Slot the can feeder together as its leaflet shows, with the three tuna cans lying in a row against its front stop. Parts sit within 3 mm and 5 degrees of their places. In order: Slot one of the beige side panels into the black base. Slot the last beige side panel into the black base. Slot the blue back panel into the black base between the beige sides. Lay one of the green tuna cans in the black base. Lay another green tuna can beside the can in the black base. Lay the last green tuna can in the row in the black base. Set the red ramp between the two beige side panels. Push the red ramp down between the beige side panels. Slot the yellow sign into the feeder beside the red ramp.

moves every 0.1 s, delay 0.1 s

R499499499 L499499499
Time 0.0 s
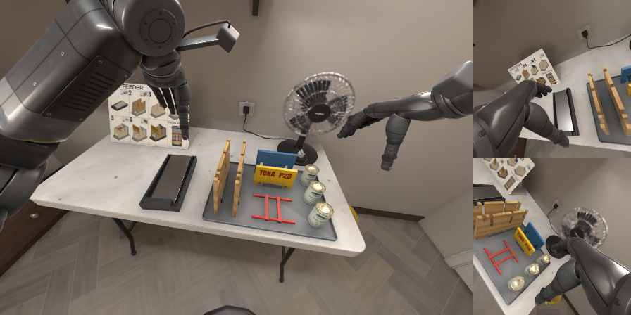C541 R575551322500600500472500596096t515488623i521606624m504606625r487607622l472604602e630519238 L472546335499600499527499404096t515512623i521394624m504394625r487393622l472396602e419541284 E484532

R499496498 L499496498
R500489497501500500500e505500504 L500489497501500500500e503491498
R500480497e508496506 L500479497e505484495
R500474497e507489507 L500472497e507479494
R499472497e505485508 L500471497e509480495
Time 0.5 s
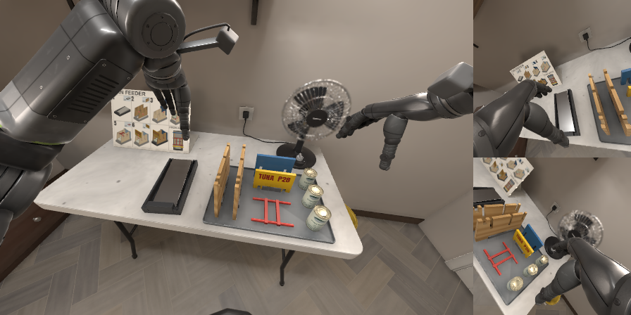C540 R574550324500600501472499596096t515488623i521606624m504606625r487607622l472604602e631523242 L471545337499600500527500404096t515512623i521394624m504394625r487393622l472396602e419543285 E484532

R499472499e504482506 L499473498e509481495
R499476500e503481504 L499477499e507482495
R499479500e503482503 L498480500e506484496
R498480500e503483503 L499481500e506484496
R499478500e502482503 L499479500e507483496
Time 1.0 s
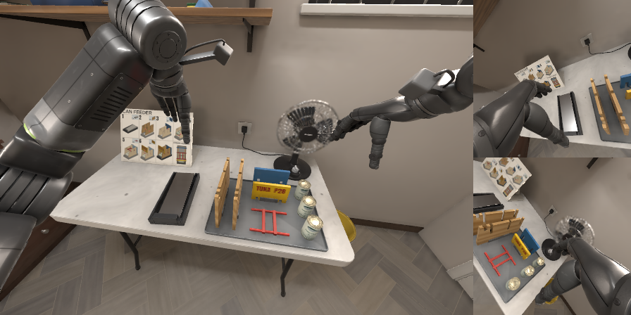C537 R572551330500600500472500596096t515488623i521606624m504606625r487607622l472604602e631527252 L469546344499600499527500404096t515512623i521394624m504394625r487393622l472396602e421546289 E484532

R499479500e502482503 L499480500e507484497
R499479500e502482503 L499480500e507484497
R498481500e502482503 L499482500e506484497
R498485500500500500500e503485503 L498486500e504486496
Re502494504 L498494500
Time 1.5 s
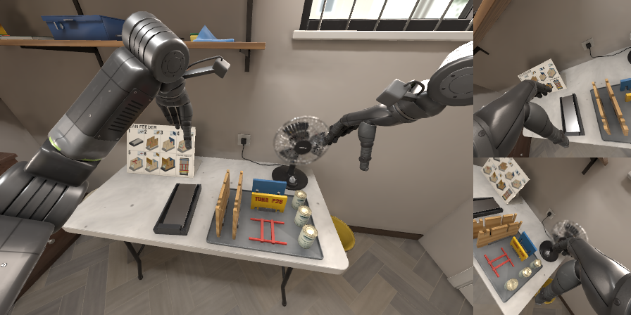C535 R571554336500600500472500596096t515488623i521606624m504606625r487607622l472604602e630530259 L467549350499600499527500404096t515512623i521394624m504394625r487393622l472396602e422551293 E484532

R499498500 L499499500499500500500
L499501500499500500500
R499497500500500500500
hold
hold
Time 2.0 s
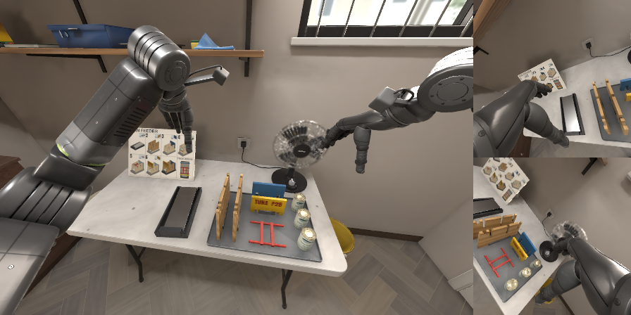C534 R570556337500600500472500596096t515488623i521606624m504606625r487607622l472604602e630531260 L467551351499600499527499404096t515512623i521394624m504394625r487393622l472396602e422552293 E484532

B500500498
B502502489
B506504474
B509506459
B511508448
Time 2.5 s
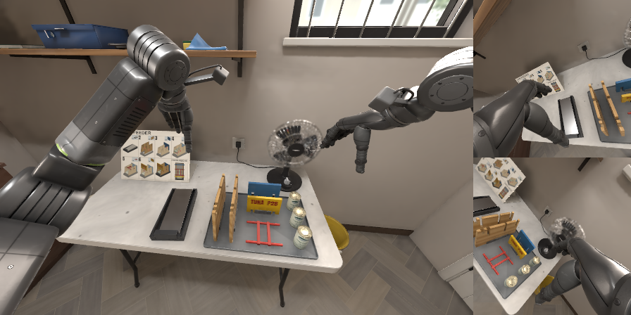C534 R570556337500600500472500596096t515488623i521606624m504606625r487607622l472604602e630530262 L467551351499600499527499404096t515512623i521394624m504394625r487393622l472396602e421552292 E484532

B513510439
B515511432
B516511428
B515510430
B514509435
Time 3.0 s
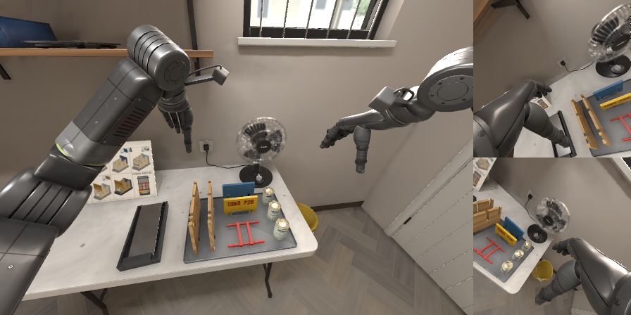C534 R570555337500600500472500596096t515488623i521606624m504606625r487607622l472604602e630530263 L467551351499600499527499404096t515512623i521394624m504394625r487393622l472396602e421552290 E484532

B513509442
B510507454
B507505465
L499498498 B504503480
hold
